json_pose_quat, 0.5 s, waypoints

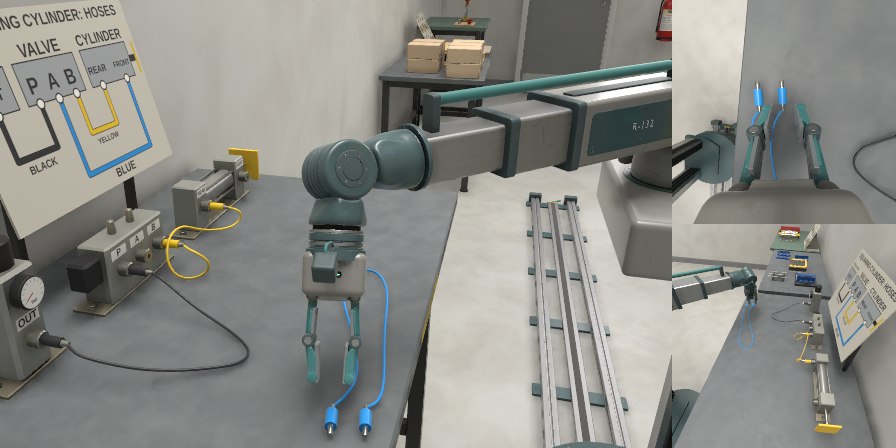R 505 544 57, -8 42 -91, 98 18 0, 28. Camera 347 1111 490, 24 -89 -39, -97 -26 0
{"arm": {"position": [0.505, 0.544, 0.057], "rotation": [0.166, -0.625, -0.750, -0.139], "gripper": 0.028}}

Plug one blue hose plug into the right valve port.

{"arm": {"position": [0.500, 0.562, 0.020], "rotation": [0.168, -0.617, -0.756, -0.137]}}
